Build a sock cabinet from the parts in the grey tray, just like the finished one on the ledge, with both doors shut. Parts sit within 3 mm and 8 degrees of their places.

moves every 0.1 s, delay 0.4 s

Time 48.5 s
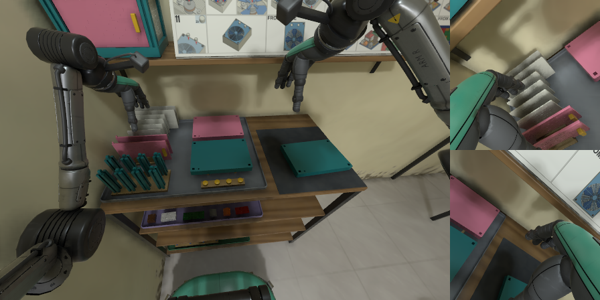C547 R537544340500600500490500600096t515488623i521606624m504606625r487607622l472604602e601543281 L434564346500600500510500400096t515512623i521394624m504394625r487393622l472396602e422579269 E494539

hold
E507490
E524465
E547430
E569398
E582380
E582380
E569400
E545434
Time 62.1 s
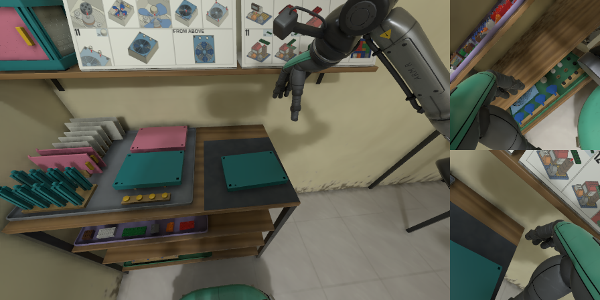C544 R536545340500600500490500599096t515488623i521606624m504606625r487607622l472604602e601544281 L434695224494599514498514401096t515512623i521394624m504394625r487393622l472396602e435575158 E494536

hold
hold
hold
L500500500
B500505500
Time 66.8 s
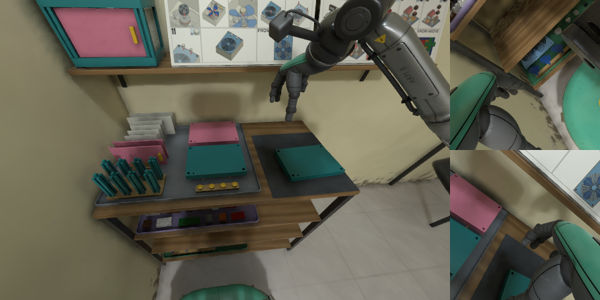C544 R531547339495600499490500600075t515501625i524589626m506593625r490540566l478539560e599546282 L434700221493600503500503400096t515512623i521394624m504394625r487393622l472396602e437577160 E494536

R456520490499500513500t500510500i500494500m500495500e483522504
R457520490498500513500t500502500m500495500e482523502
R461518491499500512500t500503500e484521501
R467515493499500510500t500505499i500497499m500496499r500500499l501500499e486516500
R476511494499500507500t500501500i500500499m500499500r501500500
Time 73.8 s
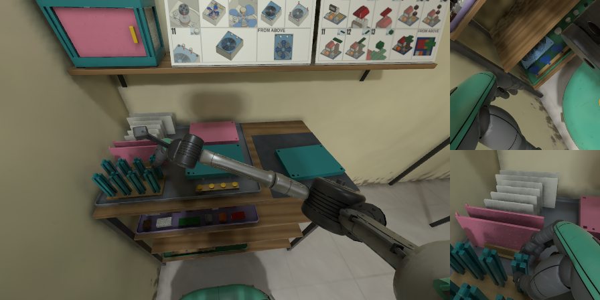C544 R441593331436577494490500600013t515534624i521562625m507562625r490540563l479540556e555575287 L434700221493600503500503400096t515512623i521394624m504394625r487393622l472396602e437577160 E494536

R500494500
R500491500l500501498
R500489500r500501498
R500488500
R501484500
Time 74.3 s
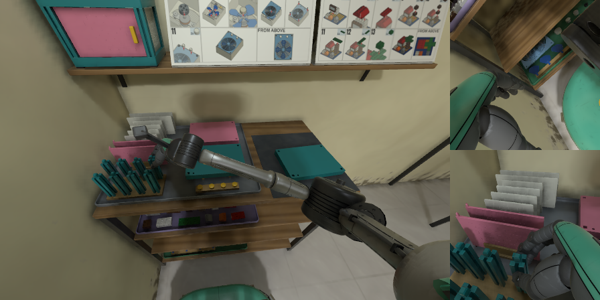C544 R441592331436577493491501600013t516533624i527561625m509562625r490541558l479541553e555575287 L434700221493600503500503400096t515512623i521394624m504394625r487393622l472396602e437577160 E494536

R502481500t508540478m496480489r499502499l500501499
R502484500
R502489500
R500494500
R500497500t510541478m494479489
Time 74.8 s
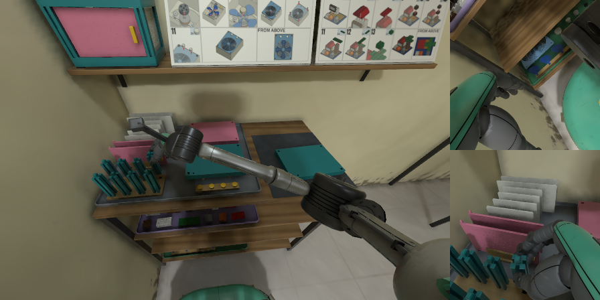C544 R441585331436577494491500600013t514534624i527560625m511563625r490542556l478542551e554572289 L434700221493600503500503400096t515512623i521394624m504394625r487393622l472396602e437577160 E494536

hold
hold
hold
hold
hold
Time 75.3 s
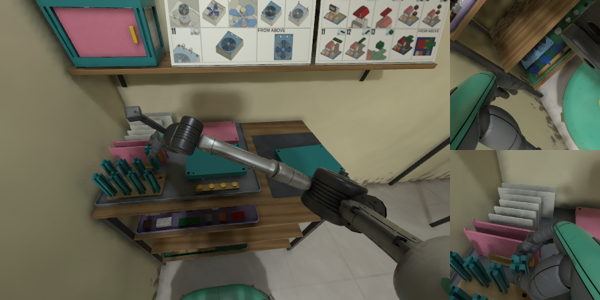C544 R441582331436577494490500600013t515533624i527559625m511563624r490543556l478542551e554571290 L434700221493600503500503400096t515512623i521394624m504394625r487393622l472396602e437577160 E494536

Rt510541477m494479489
hold
hold
hold
hold
Rt506536483i493482493m495484492
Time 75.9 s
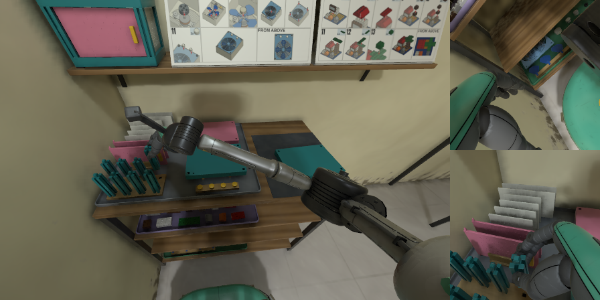C544 R441582331436577494490500600013t517533624i527560625m511562624r490543556l478542551e554571290 L434700221493600503500503400096t515512623i521394624m504394625r487393622l472396602e437577160 E494536

Rt505531486i494484494m495486493
Rt504528489i495486495m496489495
Rt501525490i498486495m498493497
Rt500523492i498487496m499495498
Rt499521492m499496498
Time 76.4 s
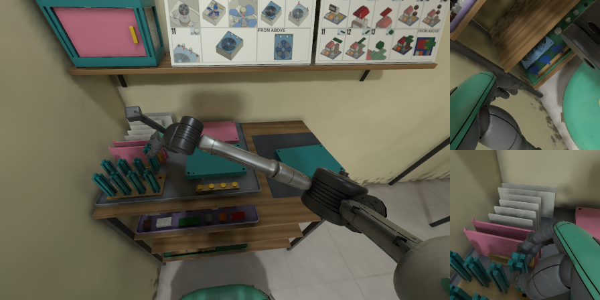C544 R441582331436577494490500600013t521533624i524562626m508560624r490543556l478542551e554571290 L434700221493600503500503400096t515512623i521394624m504394625r487393622l472396602e437577160 E494536

Rt499520493i498487495
Rt500519493
Rt500518494
Rm500495498
Rt500518494i499488496
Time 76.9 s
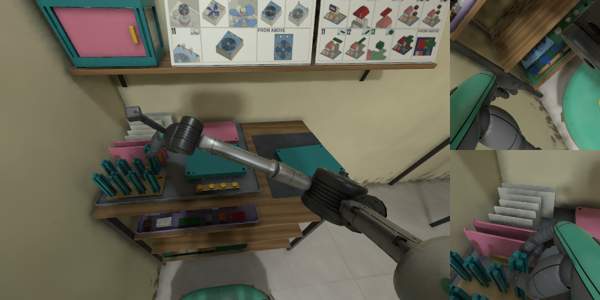C544 R441582331436577494490500600014t520533624i523563626m506561624r490543556l478542551e554571290 L434700221493600503500503400096t515512623i521394624m504394625r487393622l472396602e437577160 E494536

hold
hold
Rt501518494i499489497
hold
Rt501517494
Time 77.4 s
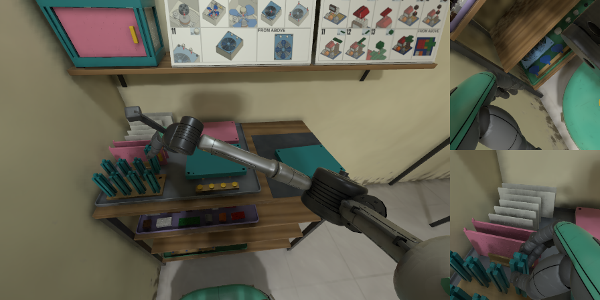C544 R441582331436577494490500600014t518533625i523562625m506562625r490543556l478542551e554571290 L434700221493600503500503400096t515512623i521394624m504394625r487393622l472396602e437577160 E494536

hold
hold
hold
hold
hold
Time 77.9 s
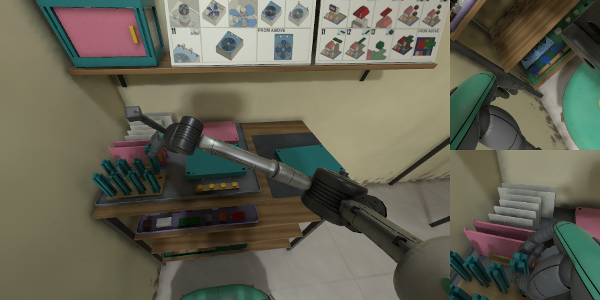C544 R441582331436577494490500600014t517533624i524562626m506562625r490543556l478542551e554571290 L434700221493600503500503400096t515512623i521394624m504394625r487393622l472396602e437577160 E494536

Rt500517494
hold
hold
hold
hold
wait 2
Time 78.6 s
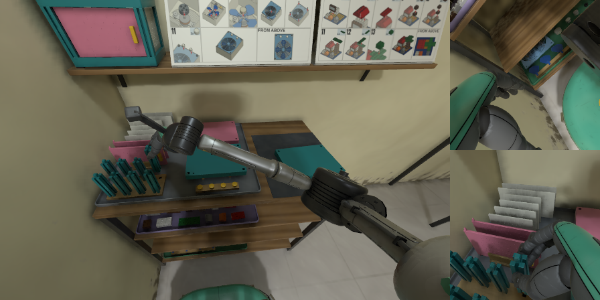C544 R441582331436577494490500600014t516533624i524562626m506563625r490543556l478542551e554571290 L434700221493600503500503400096t515512623i521394624m504394625r487393622l472396602e437577160 E494536

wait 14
R505496500
R511492501
R520485502
R528480503500501500500
R537478505500503500500
R544480507500506500500e531496496
R548486508500510500500e532498492
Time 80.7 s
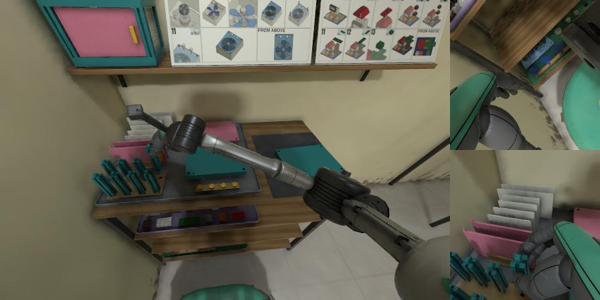C544 R444580331436577494491500600014t515533624i524562626m506563625r490543556l478542551e558570290 L434700221493600503500503400096t515512623i521394624m504394625r487393622l472396602e437577160 E494536

R550492509500513500500e532499490
R551495511500516500500e532499488
R552497511499517500500
R552498511499518499500
R551499511500518499500
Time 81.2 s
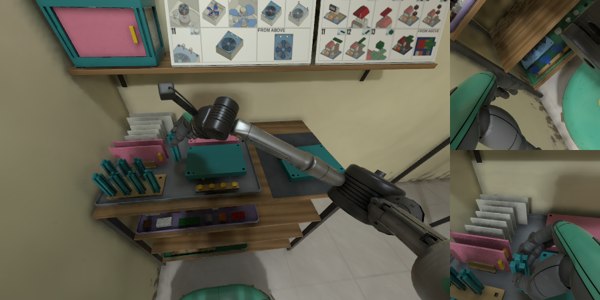C544 R465571335436576501502500600014t515533624i524562626m506563625r490543556l478542551e574568287 L434700221493600503500503400096t515512623i521394624m504394625r487393622l472396602e437577160 E494536

R551498512500518500500
R552498513500518500500
R552498512500518500500
R551497512500517500500e522495484
R551498512500517500500
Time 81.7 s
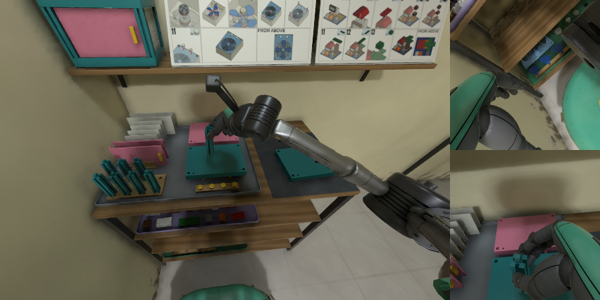C544 R495569342439576523535500594014t515533624i524562626m506563625r490543556l478542551e589566280 L434700221493600503500503400096t515512623i521394624m504394625r487393622l472396602e437577160 E494536

R551499513500518499500
R551500513500518499500
R551501512500517500500
R551503512500516500500t502516495i498489496m500493497
R551505512499516500500
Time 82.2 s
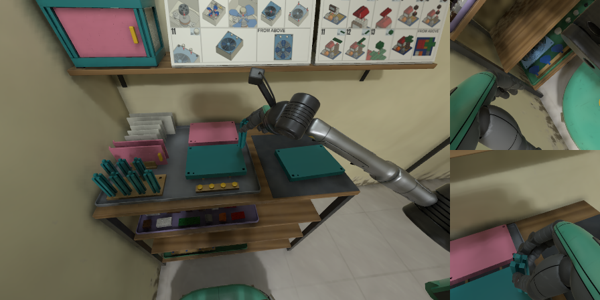C544 R522568349449576540562500579014t515533624i524561626m506563625r490543556l478542551e601562272 L434700221493600503500503400096t515512623i521394624m504394625r487393622l472396602e437577160 E494536

R551507512499516500500
R551507512500515500500
R551507511500515500500
R551506511500516501500
R550507512499516501500
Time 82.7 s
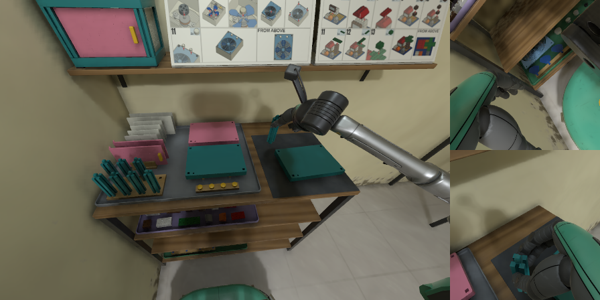C544 R549570355462576553582501558014t515532624i524561625m506562625r490543556l478542551e610557264 L434700221493600503500503400096t515512623i521394624m504394625r487393622l472396602e437577160 E494536

R550507512499515500500
R551507512500515500500
R550508512500515500500
R546509511500514500500
R540510511500512500500
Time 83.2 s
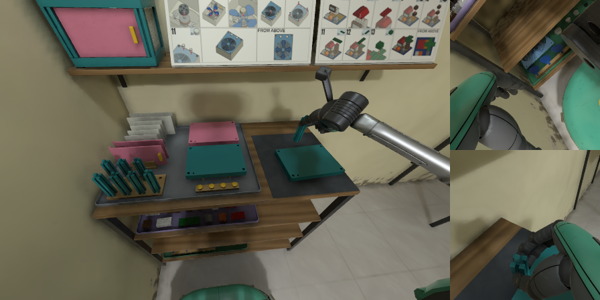C544 R573573361475576560593502536014t515532624i524561625m506562625r490543556l478542551e615552258 L434700221493600503500503400096t515512623i521394624m504394625r487393622l472396602e437577160 E494536

R530513510500509500500
R521516509500505500500
R514516507
R510514506
R506510504
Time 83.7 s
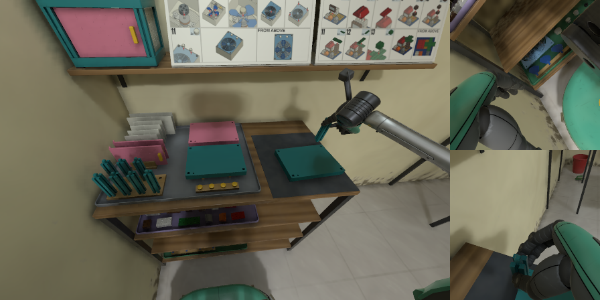C544 R597578367489576564599503513014t515532624i524561625m506562625r490543556l478542551e615552258 L434700221493600503500503400096t515512623i521394624m504394625r487393622l472396602e437577160 E494536

R503507502
hold
R500501500
hold
hold
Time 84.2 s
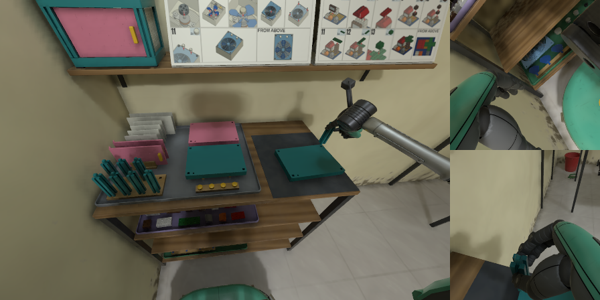C544 R603585370491576564599503511014t515532624i524561625m506562625r490543556l478542551e614554258 L434700221493600503500503400096t515512623i521394624m504394625r487393622l472396602e437577160 E494536

R501500500500500499500
R502500499500500498500
R502501499
R502502499
R501503500
R500503500
R500503500
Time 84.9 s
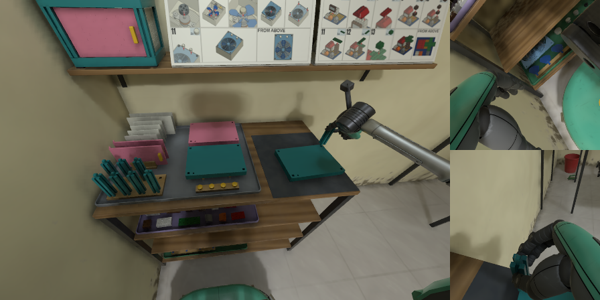C544 R604586370492577564599501511014t515532624i524561625m506562625r490543556l478542551e614554258 L434700221493600503500503400096t515512623i521394624m504394625r487393622l472396602e437577160 E494536

R500502500
R500502500
R500503500
R500504500
R500503500
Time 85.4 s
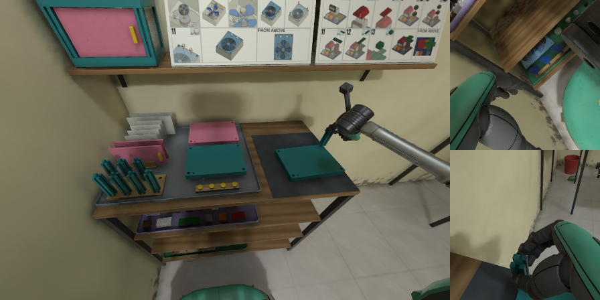C544 R604588370493577564599501511014t515532624i524561625m506562625r490543556l478542551e614554258 L434700221493600503500503400096t515512623i521394624m504394625r487393622l472396602e437577160 E494536

R500502500t503517495
hold
hold
hold
hold
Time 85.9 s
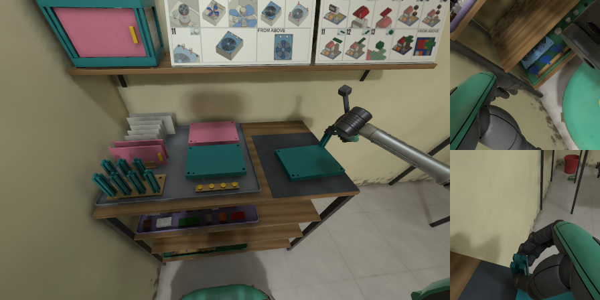C544 R604589370493577564599501510014t515532625i524561625m506562625r490543556l478542551e614555258 L434700221493600503500503400096t515512623i521394624m504394625r487393622l472396602e437577160 E494536

R500500500
R500501500
hold
R499501500
R499501500
hold
R500502500
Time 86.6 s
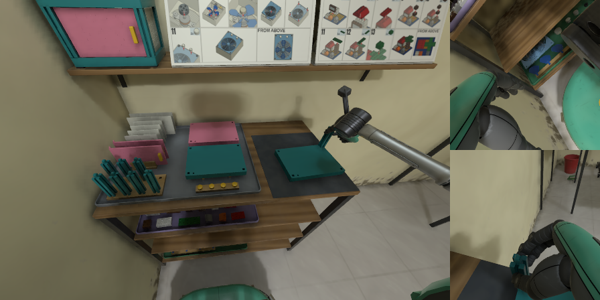C544 R604590370493577564599501510015t516532625i524561625m506562625r490543556l478542551e614555258 L434700221493600503500503400096t515512623i521394624m504394625r487393622l472396602e437577160 E494536

hold
R500503500
hold
R500503500
R500504500
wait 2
R500505501
hold
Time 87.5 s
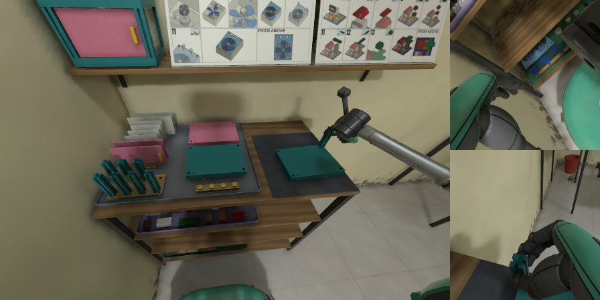C544 R604590370493576564599501510014t516532625i524561625m506562624r490543556l478542551e614555258 L434701221493600503500503400096t515512623i521394624m504394625r487393622l472396602e437577160 E494536

hold
R499506500
hold
R500507500
R500508501t500517495i497489496m500494498
hold
R500509500
hold
R500510501
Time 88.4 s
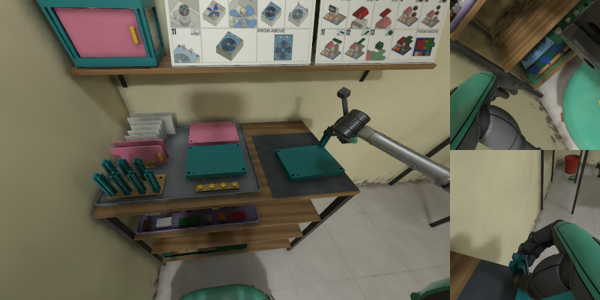C544 R604590371493576565599501511014t517532625i524561625m506562624r490543556l478542551e614555258 L434701221493600503500503400096t515512623i521394624m504394625r487393622l472396602e437577160 E494536

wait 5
R500507500t499517494m500495498
R500504500
R500502501
R500500501
R500498500
R500497500
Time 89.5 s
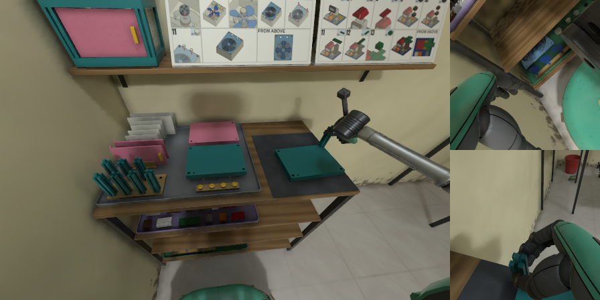C544 R604590370493576565599501511014t516532624i523561625m507562624r490543556l478542551e614555258 L434700221493600503500503400096t515512623i521394624m504394625r487393622l472396602e437577160 E494536

R500496500
R500496500
R500497500
hold
R500499500
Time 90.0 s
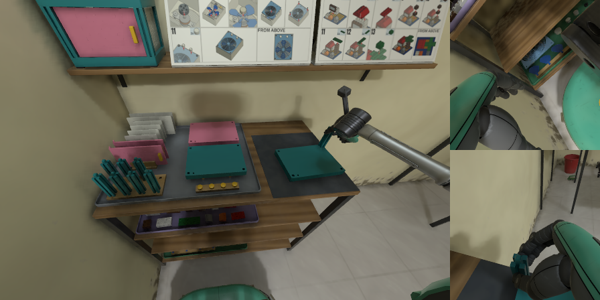C544 R604590370492577564599501511014t515532624i523561625m507563625r490543556l478542551e614555258 L434700221493600503500503400096t515512623i521394624m504394625r487393622l472396602e437577160 E494536

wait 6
R500498500
R500496500
R500495500
R500496500
R500497500
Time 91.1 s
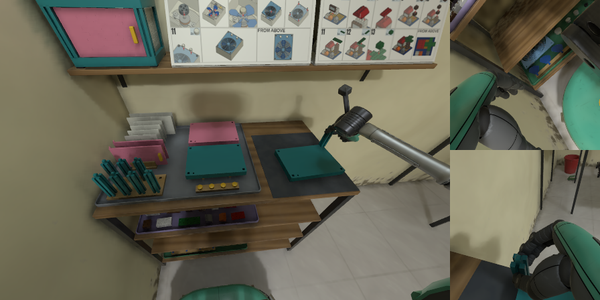C544 R604588370492577564599501510014t515532624i523561625m507563625r490543556l478542551e614555258 L434700221493600503500503400096t515512623i521394624m504394625r487393622l472396602e437577160 E494536

R500499500
R500501500
R500503500t502516495i499489496m499493497
R500504500
R500504500
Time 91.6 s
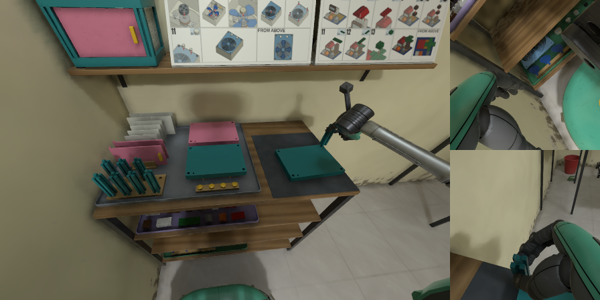C544 R604587370492577564599501510014t514533624i523561625m507563625r490543556l478542551e614554258 L434700221493600503500503400096t515512623i521394624m504394625r487393622l472396602e437577160 E494536

R500504499
R500505500
R500506500
R500507500
R500507500
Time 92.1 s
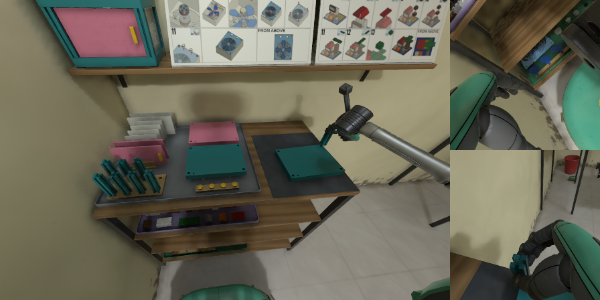C544 R604588370493576564599501510014t515532624i524561625m506562624r490543556l478542551e614554258 L434701221493600503500503400096t515512623i521394624m504394625r487393622l472396602e437577160 E494536

R500508501
R500508501
hold
Ri498490497m500495499
hold
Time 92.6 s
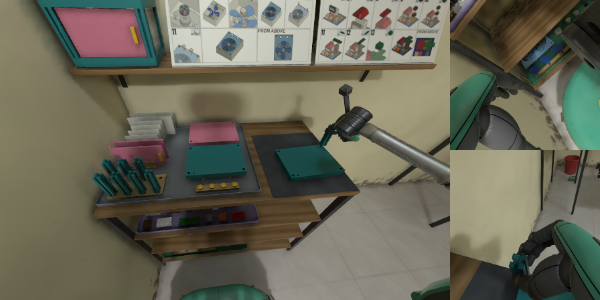C544 R604588370493576565599501510014t516532625i524561625m506562624r490543556l478542551e614555258 L434701221493600503500503400096t515512623i521394624m504394625r487393622l472396602e437577160 E494536

hold
R500504500e498505500
R500501500e498504501
R500498501
R500496501
R499496500
